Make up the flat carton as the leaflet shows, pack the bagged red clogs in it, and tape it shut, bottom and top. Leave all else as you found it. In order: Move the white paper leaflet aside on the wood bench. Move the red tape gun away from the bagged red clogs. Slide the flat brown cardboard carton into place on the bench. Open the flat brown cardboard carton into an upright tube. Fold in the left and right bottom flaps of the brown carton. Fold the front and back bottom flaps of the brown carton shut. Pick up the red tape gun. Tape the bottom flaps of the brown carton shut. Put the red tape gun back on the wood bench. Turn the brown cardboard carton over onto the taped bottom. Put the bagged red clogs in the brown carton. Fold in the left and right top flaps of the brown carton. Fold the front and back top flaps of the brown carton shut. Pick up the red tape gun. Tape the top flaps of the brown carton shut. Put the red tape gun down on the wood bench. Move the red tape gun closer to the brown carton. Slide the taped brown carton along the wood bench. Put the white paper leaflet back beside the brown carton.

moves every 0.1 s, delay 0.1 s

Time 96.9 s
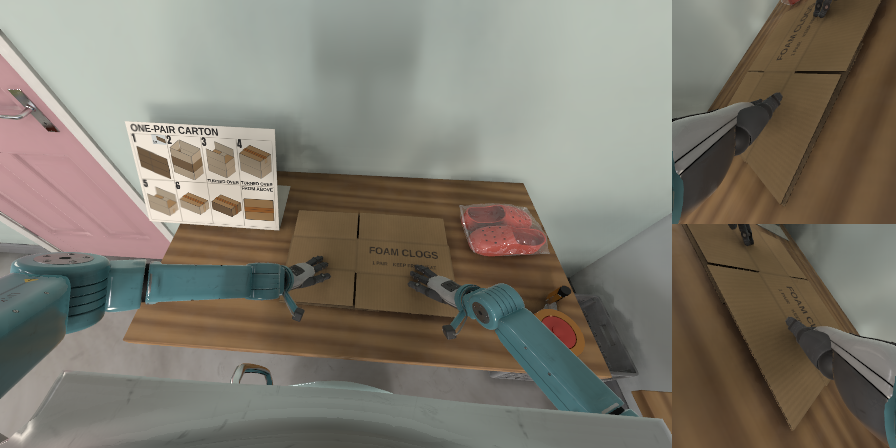C554 R563677314503599490468510594031t555604575i526642599m504657598e595605233 L478678323494599490449488415032t556396575i527356597m503343598e410587288 E504554

R503508495495499498500i501498502m501497504 L502506492497500501500m502502503
R506507490495498498500i501501497m501496506 L505505485497499502500m503503505
R508507487494497498500 L508505480496499502500m504505506
R509507484494497498500i501501497m501495506 L509504477496499501500i500502503m505505507
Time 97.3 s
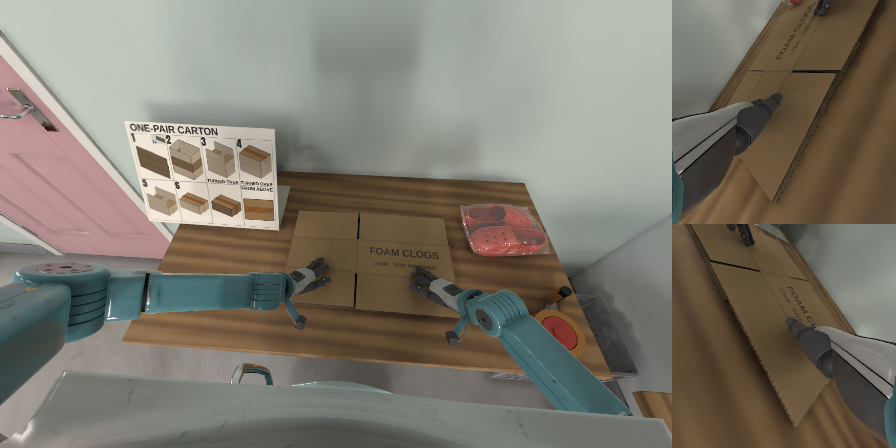C554 R565678311503600492467509594032t555604575i526643597m504658597e596604229 L479679319495599491451490413034t556396575i526355594m501341594e410589284 E504554

R509506483494497498500i501500498 L508504476497499502500i501503503m506507510
R509506484495497499500i502497501m502493509 L508505477497499502500i501503503
R509506485495497499500i502499498m502492509 L508504478i501502502m507509511
R509506486495497498500i502498499m502492510 L507504478496500502500i501503504m507510512
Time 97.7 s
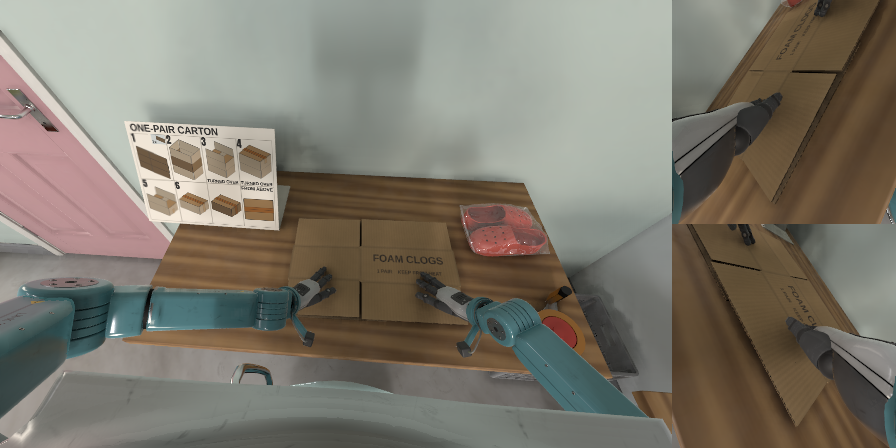C554 R568678306504600491463509593033t555604575i526645595m504659595e600602226 L482679311495600491455490411033t556396575i526355595m502341595e410593281 E504554

R506506489i501499498m502491511 L505504484m508510512
R502503493m502490512 L502502492i500503504m507511512
R501492496 L500486496m508512513e496490510
R502479498i500501501m503488514 L498469498495503502500i500502502m507512513e489482515
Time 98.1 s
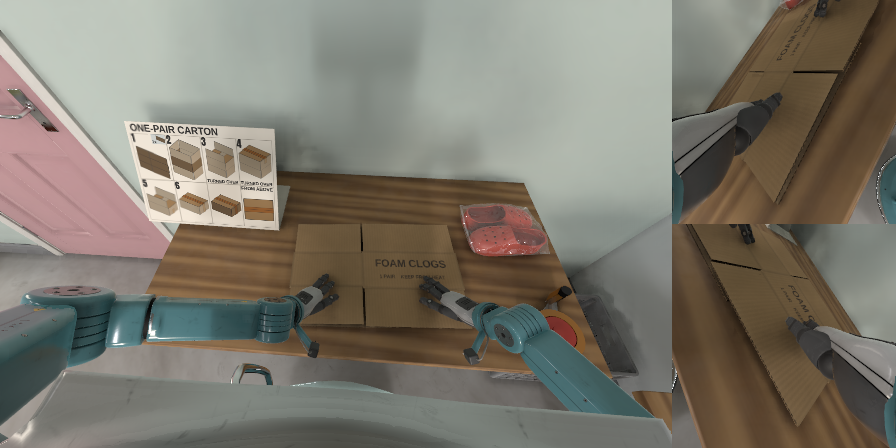C554 R570678304505599491462510592032t555604575i528643593m503658596e602600224 L484678307495599491456490411031t556396575i527357598m505344599e411595279 E504554

R504471502497501499500i499500503m502487513 L489464506495508503500i500500499m503509509
R507469509499504500500m500498502 L478469513495513505500i500498498m497498498
R512477518501508500500i499498504m499505495 L470479517495517506500m495493493
R517486526502511500500i500499502 L467487519494518506500m495492492
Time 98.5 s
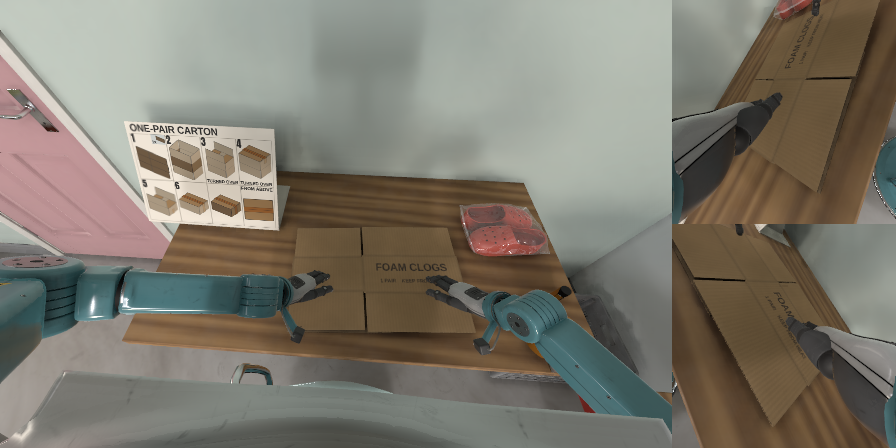C554 R572666305505599488465512593026t555604575i527643596m506646609e606597224 L478664310489598487445483418026t556396575i527357597m508353609e404586285 E504554

R520492528503513501500i500500501m499505495 L465491519494518505500i500500499
R520494528503513501500 L465491519495518505500m499498498
R520495527504513500500 L465491519495518506500e490468513
R519496527504513500500 L466490519495518506500i500501500
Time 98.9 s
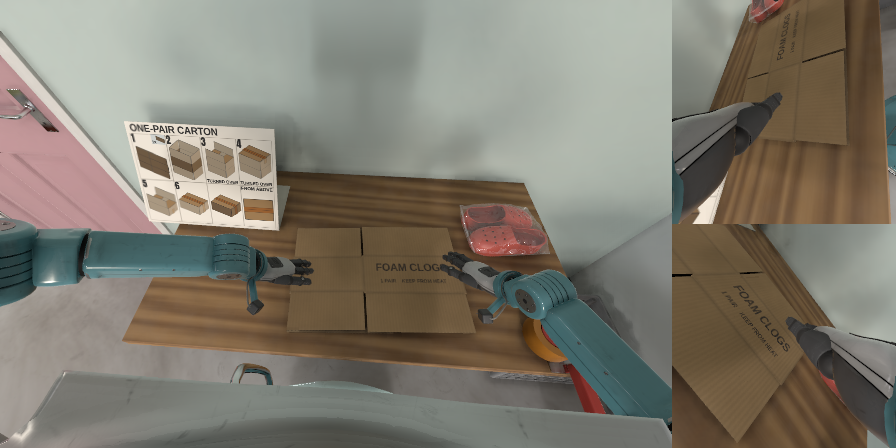C554 R580663317502600492483508598029t555604575i527643597m505653603e605599229 L462660318477596484427472437029t556396575i527358599m504347602e396572290 E504554

R519496527504513500500 L465490519495517505500i500501500
R520496528504513500500 L466491518495517505500i500501500
R520496528504513500500 L466491518495518505500i500496495
R518496526503512500500 L470492517495517505500
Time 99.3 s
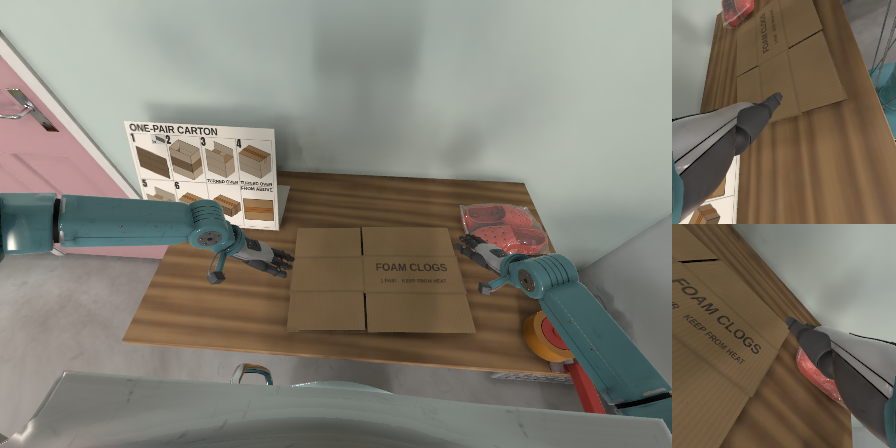C554 R589661329500600497503503600029t555604575i527643597m505653602e601601235 L447656326465593485416463460027t556396575i526362603m505347602e394561294 E504554

R512498516502507500500 L482495511497511503500
L494498503
hold
hold
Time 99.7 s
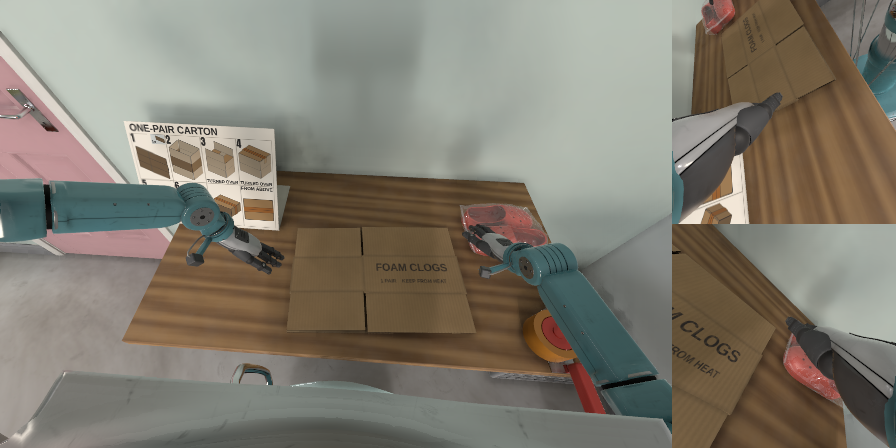C554 R593660335500600499511501599029t555604575i527643597m505653602e599602240 L440654329461591487413459473028t556396575i526360601m505347602e393558294 E504554

R500500500
hold
Rt503498501i500499502
Rt519481511i498491510m500494506
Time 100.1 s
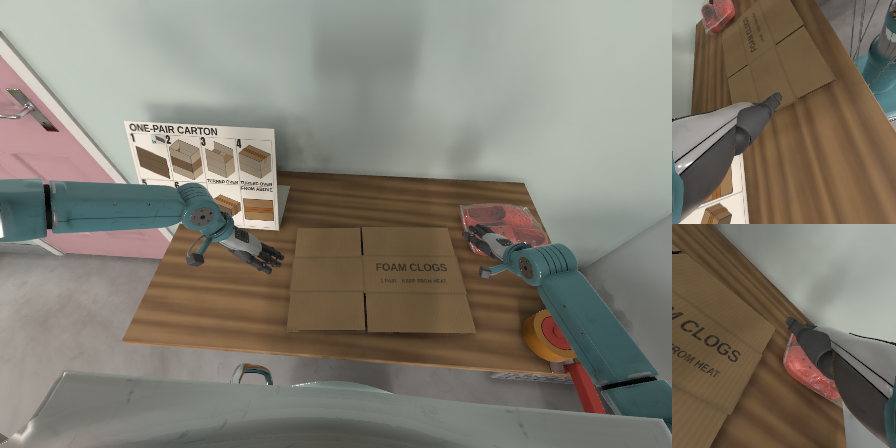C554 R593660335500600500511500599029t555604575i527643597m505653602e599602239 L440654329461591487413458472029t556396575i526360601m505347602e393558294 E504554

Rt522452529i496479519m499483514
Rt501424544i495470522m499466520
Rt458408541i496471518m500464517
Rt445426524i498481510m500473510
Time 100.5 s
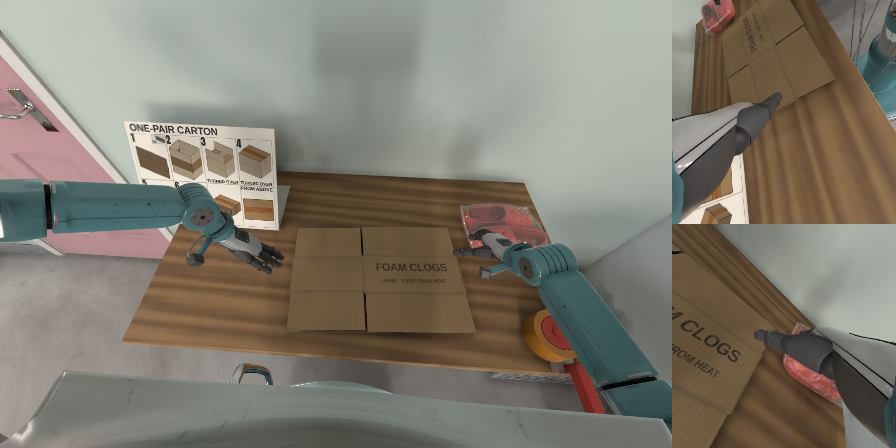C554 R593660335500600500511500599059t573550609i523620618m504629620e599602239 L440654329461591487413458472029t556396575i526360601m505347602e393558295 E504554

Rm500484503
Rt479478497
Rt488491498
R500507500t492505500i500494501m500494500 L500507498500499501500
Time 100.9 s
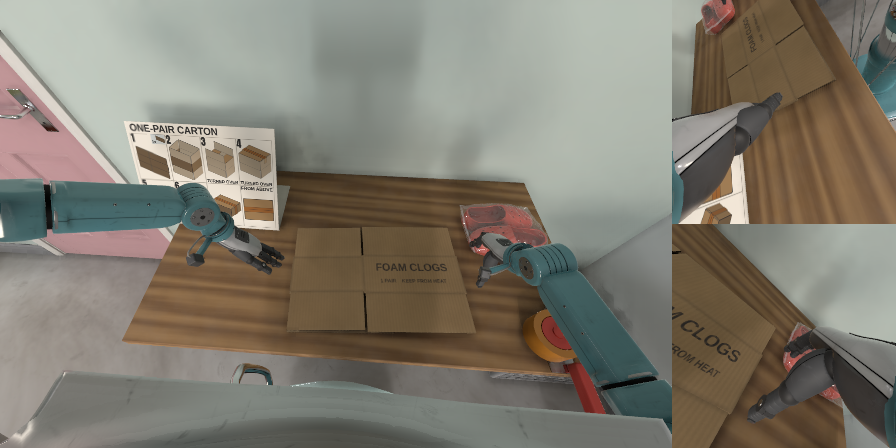C554 R593660335500600500511500599096t522490624i521606624m504607625e599602239 L440654329461591487413458472029t556396575i526360601m505347602e393558295 E504554

R500518501500499500500t495511501i500489501m500489500 L502520494
R499525502t498513501i500488501m500488500 L504527492500499500500
R499525502500499500500t500510500i500488500m500488500 L504526495
R499522501i500490500m500488500 L503523498e511511503
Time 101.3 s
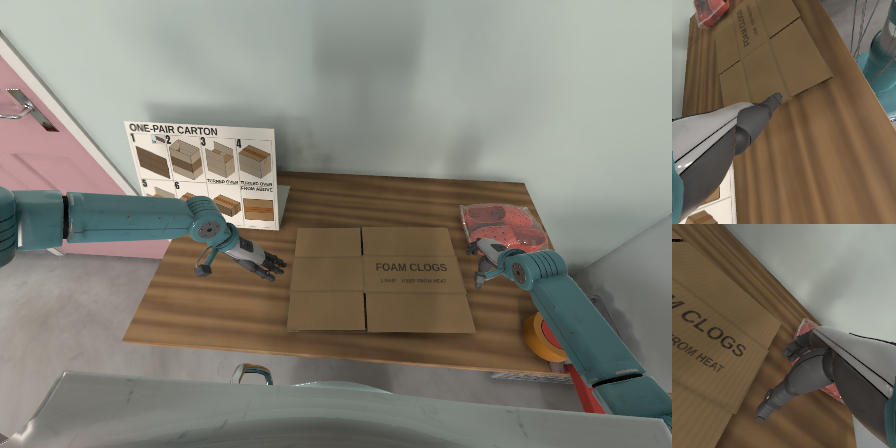C554 R592668335500600499510501599081t515499624i521594625m504596625e597603241 L441662327460591486414458471029t556396575i526359601m505347602e395562295 E504554

R499520500i500495500m500495500 L502522499
R496516499t500501498i500497500m500495500 L504517500
R493508499 L505509500
R491502500t500503500i500498500m500499500 L506502501
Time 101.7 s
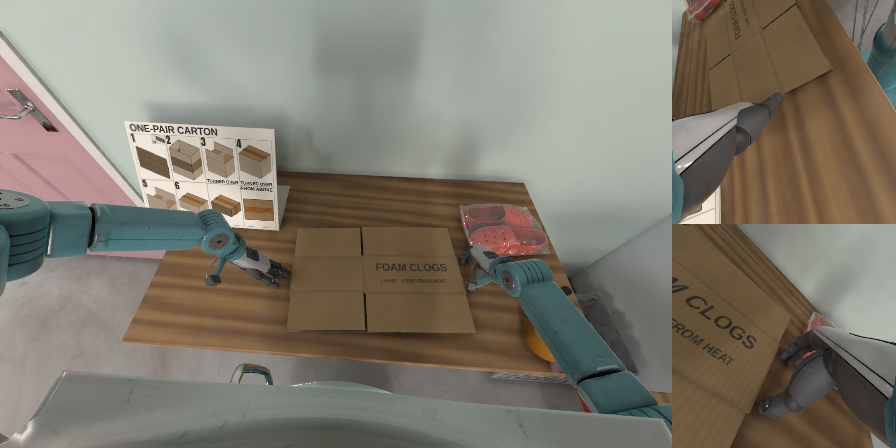C554 R591676335500600499510501600067t516505624i521587625m504587625e594604243 L443670327460591486414458471029t556396575i526359601m505347602e400567296 E504554

R490500500t500512500i500492500m500496500 L507500500
R491498499t500502500i500499500m500499500 L506500499m500499499
R492495499t502508500i500495500m500497500 L504500499500500500500m500499498
R491492500t502507500 Lm501498498
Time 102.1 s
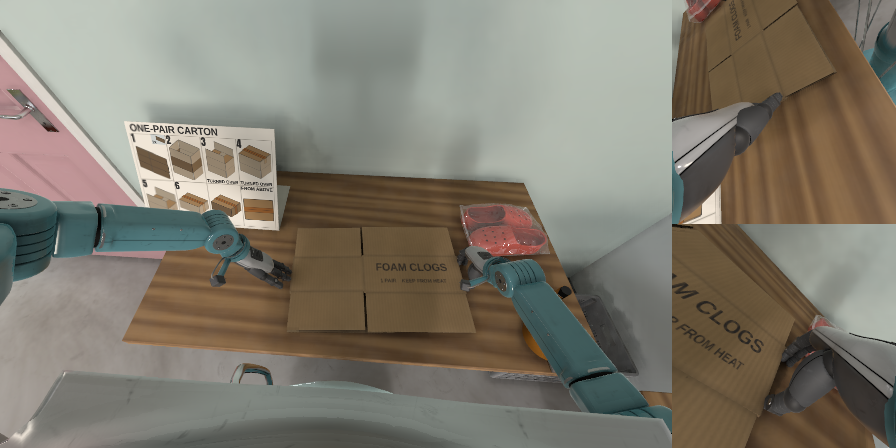C554 R588675335500600499510501600060t513510624i520584625m504584625e592605242 L445670327460591487414458471027t556396575i526359601m503350606e401568296 E504554

R491490501t503505500i501497500m500499500
R491489501t503502500i501499500m500501500 Lm503495495
R490489501t503499500 L503501500m504495495
R489488501i501500500 Lm504494493
